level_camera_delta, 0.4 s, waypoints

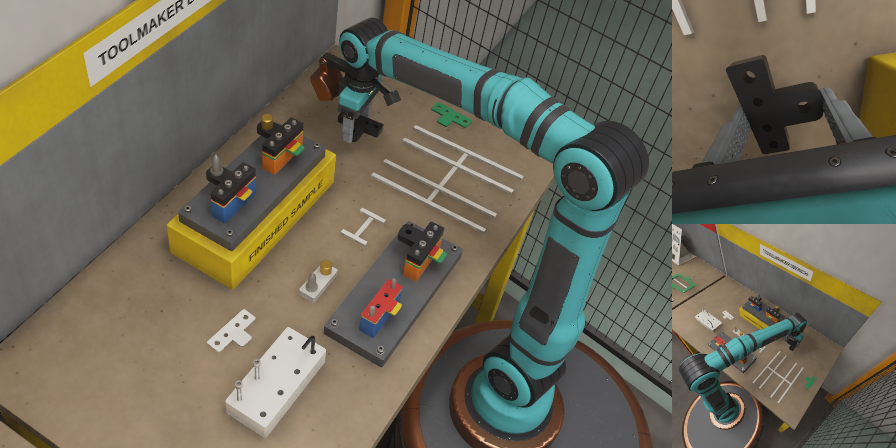R 124 1213 1337, 0 100 0, -47 0 -88, 72. Camera 1292, 5 76 65, 100 -7 0

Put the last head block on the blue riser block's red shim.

R569455434500557501490
